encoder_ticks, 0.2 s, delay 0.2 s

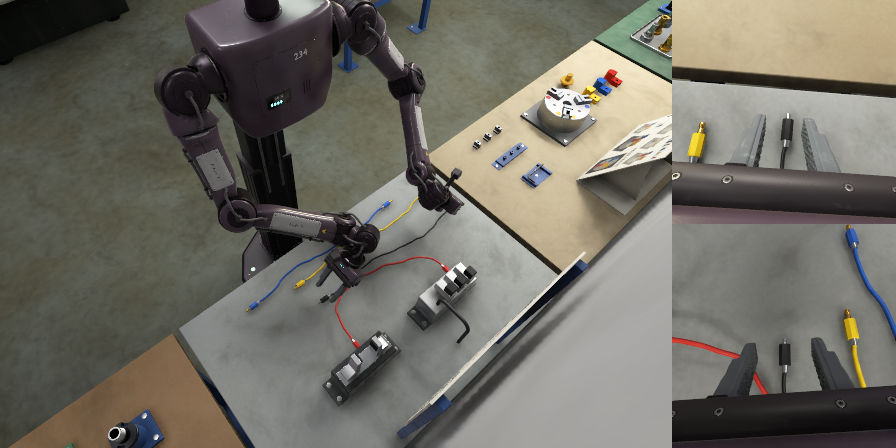R joints 29 6 -74 62 30 -108 -64, 437 -113 55, 3 -68 -74, -100 -6 1, 53. L joints 10 38 -43 81 21 -93 -72, 418 417 56, -5 70 -71, 100 6 -1, 35. Torso joints 940. Base. Camera 839 -374 1209, -42 31 -85, 58 81 0
2384,2111,1202,2758,2394,822,1314,53,2157,2478,1555,2973,2290,985,1233,35,940,0,0,2048

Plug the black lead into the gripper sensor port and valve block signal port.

2366,2064,1238,2652,2388,887,1334,36,2169,2448,1545,2886,2274,1056,1240,36,940,0,0,2048
